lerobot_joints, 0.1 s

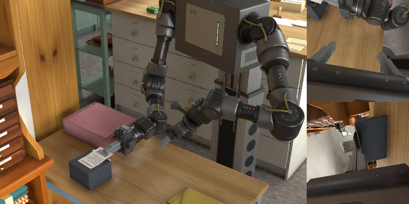R joints 19 0 -61 71 48 -10 108, 621 -4 83, 99 14 -5, -5 -1 -100, 0. L joints 47 50 -60 123 -60 -14 67, 426 148 146, 14 -63 -77, -98 -22 0, 110. Torso joints 779. Base. Camera 1425 1277 1109, -55 -68 -47, -78 63 0
{"right_j1.pos": 19.3, "right_j2.pos": -0.3, "right_j3.pos": -61.1, "right_j4.pos": 70.6, "right_j5.pos": 48.0, "right_j6.pos": -9.6, "right_j7.pos": 108.2, "right_grip.pos": 0, "left_j1.pos": 46.9, "left_j2.pos": 49.5, "left_j3.pos": -60.4, "left_j4.pos": 123.0, "left_j5.pos": -59.7, "left_j6.pos": -13.6, "left_j7.pos": 67.3, "left_grip.pos": 100, "t1.pos": 779.2, "forward.pos": 0.0, "left.pos": 0.0, "turn_left.pos": 0.0}

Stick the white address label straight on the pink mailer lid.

{"right_j1.pos": 19.2, "right_j2.pos": -0.1, "right_j3.pos": -61.0, "right_j4.pos": 72.0, "right_j5.pos": 48.3, "right_j6.pos": -10.5, "right_j7.pos": 107.3, "right_grip.pos": 0, "left_j1.pos": 46.9, "left_j2.pos": 49.5, "left_j3.pos": -60.4, "left_j4.pos": 123.1, "left_j5.pos": -59.7, "left_j6.pos": -13.6, "left_j7.pos": 67.4, "left_grip.pos": 100, "t1.pos": 779.2, "forward.pos": 0.0, "left.pos": 0.0, "turn_left.pos": 0.0}
